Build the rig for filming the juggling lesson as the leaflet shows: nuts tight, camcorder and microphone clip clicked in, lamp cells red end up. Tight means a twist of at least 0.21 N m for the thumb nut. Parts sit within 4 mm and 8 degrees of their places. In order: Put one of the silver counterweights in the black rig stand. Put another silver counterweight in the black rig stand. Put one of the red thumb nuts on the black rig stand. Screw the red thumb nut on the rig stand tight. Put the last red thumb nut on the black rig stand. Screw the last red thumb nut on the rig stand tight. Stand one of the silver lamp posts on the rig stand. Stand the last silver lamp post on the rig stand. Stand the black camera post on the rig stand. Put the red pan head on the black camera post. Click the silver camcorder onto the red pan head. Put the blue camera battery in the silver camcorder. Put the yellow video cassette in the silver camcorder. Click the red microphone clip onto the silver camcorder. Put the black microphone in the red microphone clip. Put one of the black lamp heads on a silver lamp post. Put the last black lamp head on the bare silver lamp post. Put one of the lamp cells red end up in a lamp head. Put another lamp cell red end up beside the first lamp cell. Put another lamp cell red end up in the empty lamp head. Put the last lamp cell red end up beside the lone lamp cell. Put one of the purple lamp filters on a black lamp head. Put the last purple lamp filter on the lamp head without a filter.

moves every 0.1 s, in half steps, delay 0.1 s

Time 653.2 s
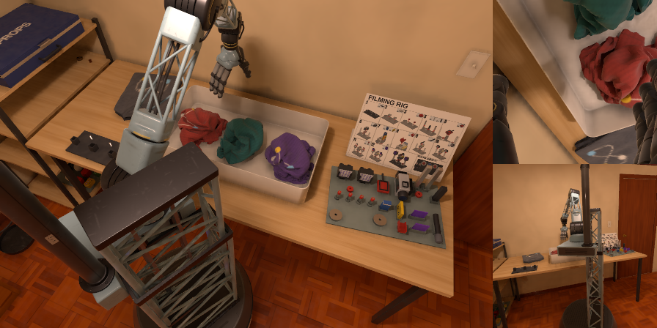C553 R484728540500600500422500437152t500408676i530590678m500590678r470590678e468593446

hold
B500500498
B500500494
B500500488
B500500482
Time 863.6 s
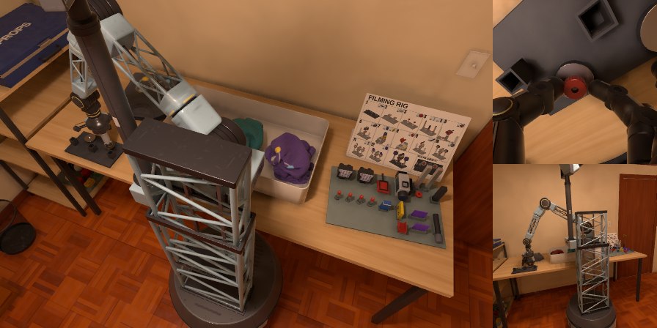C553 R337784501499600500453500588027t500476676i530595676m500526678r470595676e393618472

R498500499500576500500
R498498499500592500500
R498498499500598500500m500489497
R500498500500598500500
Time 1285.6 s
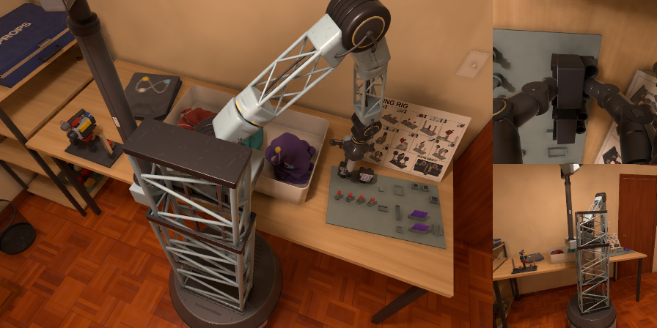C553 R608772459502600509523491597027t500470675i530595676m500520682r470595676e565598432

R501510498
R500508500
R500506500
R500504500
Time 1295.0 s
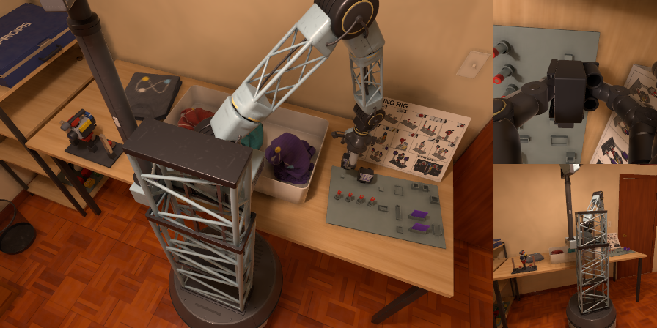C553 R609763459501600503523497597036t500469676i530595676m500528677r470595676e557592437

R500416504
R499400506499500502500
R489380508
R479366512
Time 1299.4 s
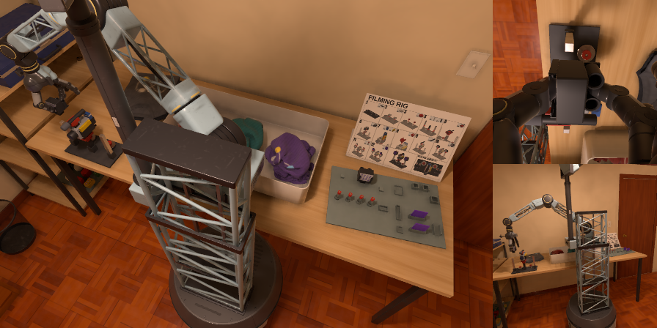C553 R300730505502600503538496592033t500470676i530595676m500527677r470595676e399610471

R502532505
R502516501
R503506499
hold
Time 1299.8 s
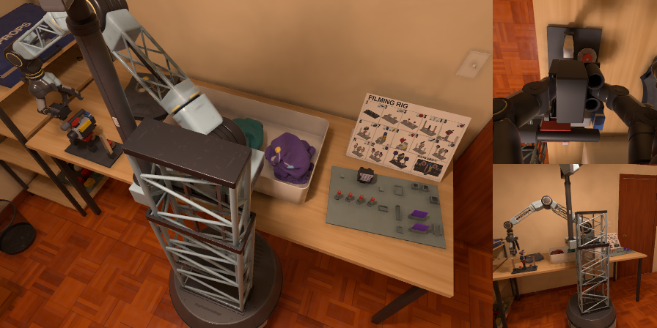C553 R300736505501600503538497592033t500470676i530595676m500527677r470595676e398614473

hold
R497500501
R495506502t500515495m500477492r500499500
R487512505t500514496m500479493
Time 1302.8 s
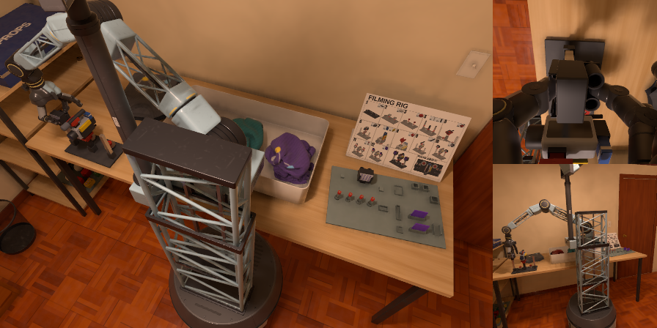C553 R295748507502600504538495592034t500470675i530595676m500527677r470594676e391623474

R500504500
R500498500
hold
hold
R501500498
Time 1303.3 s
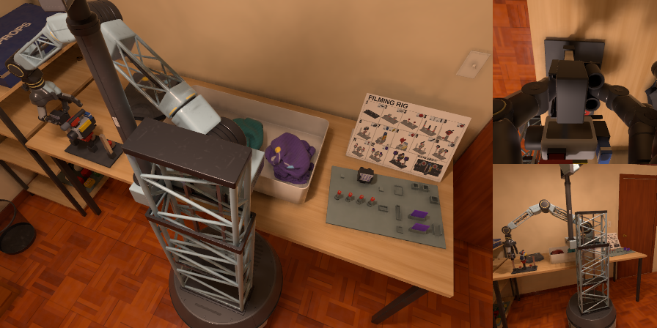C553 R295748507501600504538495592034t500470675i530595676m500527677r470594676e391623474

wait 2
Rt500511497i500501500m500484495r500501500
Rt500506498i500510495m500490497r500511495
Rt500499500i500520489m500501500r500520489
Rt500495501i500521487m500506501r500522487
Rt500494501i500517488m500506501r500518487
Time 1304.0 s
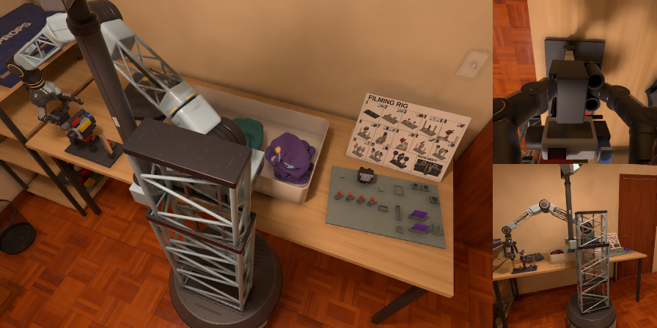C553 R295748507501600504538495592037t500469675i530610669m500529677r470609669e391623474

Ri500512490m500506501r500512490
Rt500498500
hold
Rm500499500
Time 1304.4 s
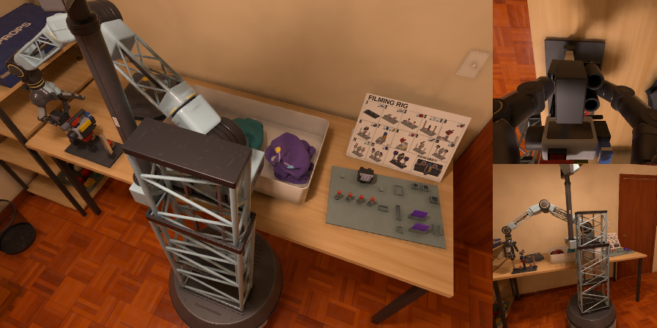C553 R295748507502600504538495592047t500464676i530624657m500535678r470624657e391623474

hold
hold
Rt500497500m500502500
Rt500494500m500506500
Rt500493500m500506500
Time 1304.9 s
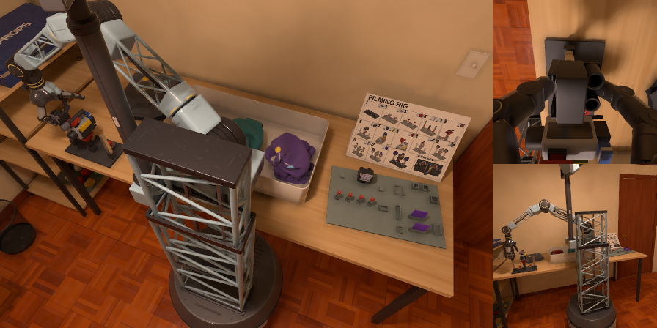C553 R295748507501600504538495592048t500463676i530625657m500535678r470625657e391623474

Rt500495500
hold
Rm500501500
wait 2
R502486501m500499500
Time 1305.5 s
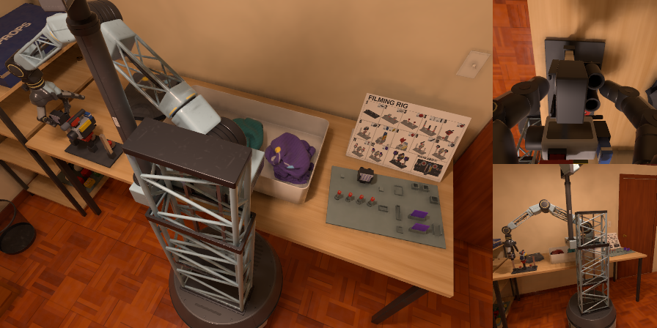C553 R295748507501600504538495592059t500458676i530625657m500540678r470625657e391623474

R502470501t500503500i500498502m500494499r500498502
R502450501t500501500i500500501m500499500r500500501
R504436502t500503500i500499501m500495499r500499501
R505416503t500501500i500500499m500502500r500500499
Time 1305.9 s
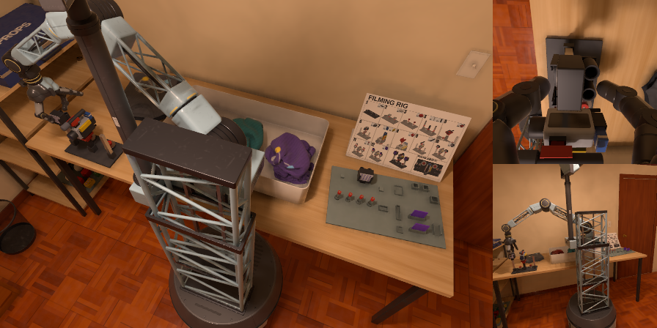C553 R295741507501600504538495592055t500459676i530625657m500537678r470625657e392621473

R517404501i500501499r500501499
R563422508i500504496r500503497
R618452521i500503497r500503497
R668476538i500504496r500504496e614408512
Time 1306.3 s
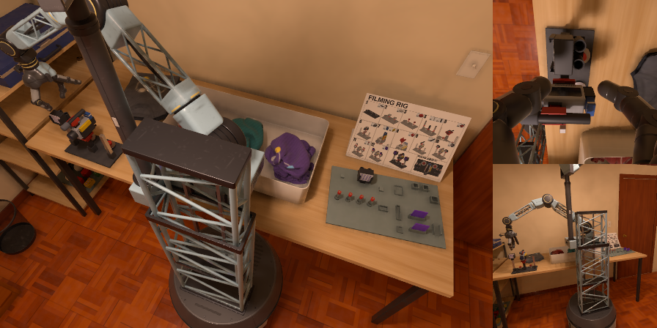C553 R303725508501600505538495592055t500460676i530622659m500538678r470621660e400610471

R690484547r500503497
R704492547498498499500i500503497
R707496544i500503497
R703494544497498496500r500503497
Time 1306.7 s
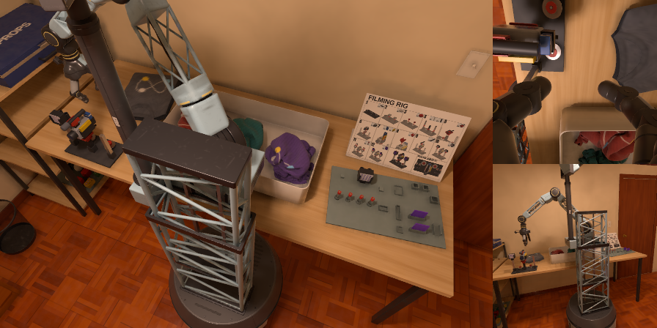C553 R342722517500600505537495593056t500460676i530621660m500538678r470620661e424591472

R693492546497498496500i500503497
R687494545499496497500r500503497
R686498542r500506494e599464483
R684500537499498497500i500503497
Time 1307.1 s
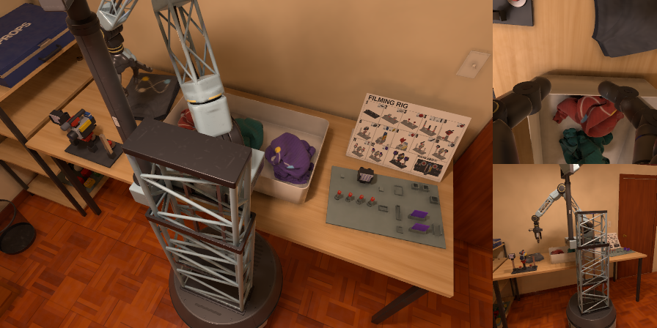C553 R381721526501600505535495594056t500460676i530620661m500538678r470618663e447579468

R681502533498498499500
R678502527498498499500i500503497e566474469
R677500518499498497500i500503497r500506495
R678498512499498497500i500503497
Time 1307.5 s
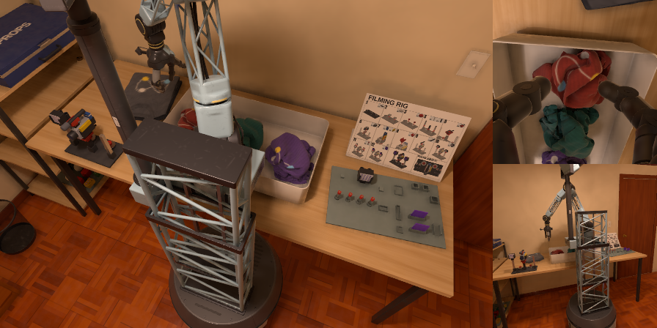C553 R418721532500600504534496594056t500460676i530618663m500538678r470619662e465573462

R679500501i500503497
R679504492500498500500
R674504484i500505496
R672500478499498497500i500506495
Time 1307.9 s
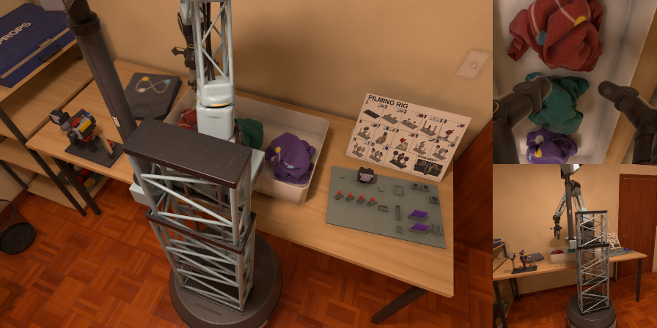C553 R455722532500600504532496595056t500460676i530615665m500538678r470624657e478569455

R669498472499498497500
R666500468499498497500i500505496
R665504461499498497500i500505496
R666508453499498497500i500505496
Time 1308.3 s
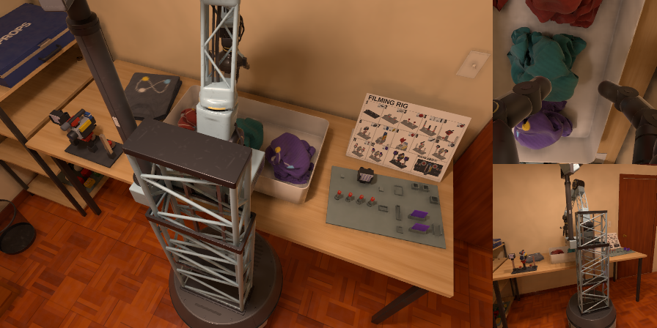C553 R489722526500600504530496595056t500460676i530621661m500538678r470625657e487566447

R665508446i500503497
R663502443499498497500
R659492441
R656488437498498499500
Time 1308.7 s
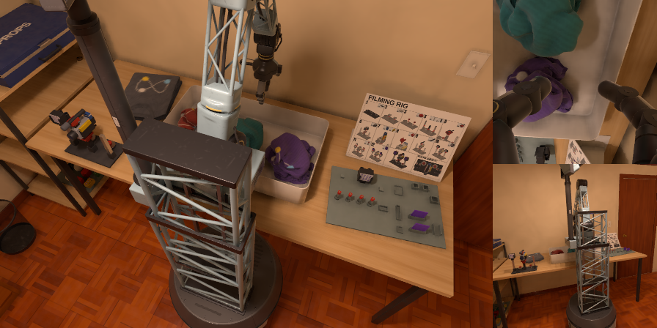C553 R523723514500600504529496596056t500460676i530624657m500538678r470625657e496566442

R659490432498498499500
R662496426499498497500
R665498419499498497500
R668498414499498497500
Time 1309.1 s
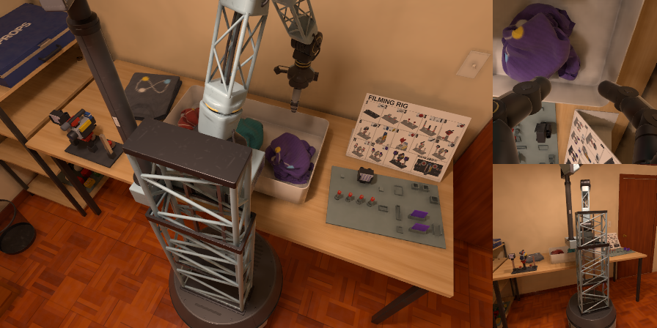C553 R555721500500600504527497596056t500460676i530624657m500538678r470625657e504566437

R672498409499498497500
R677496407499498497500
R679500399498496499500
R679508390
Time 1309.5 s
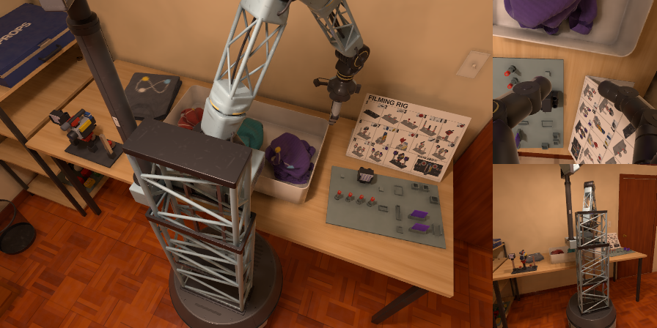C553 R591720481500600504525497597056t500460676i530624657m500538678r470625657e518570435

R670526386
R659544390499500497500
R617582418
R563620457
